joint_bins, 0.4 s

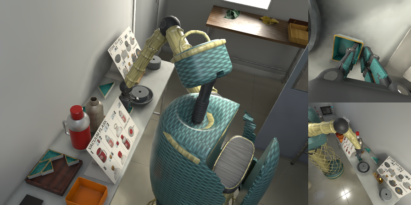R joints 115 35 14 106 -78 -27 31, 652 -365 34, 0 0 -100, -32 95 0, 18. Torso joints 844. Base. Camera -134 685 1388, 35 -64 -69, -83 -55 9

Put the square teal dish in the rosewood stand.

128 128 128 128 129 128 127 0 128 128 128 128
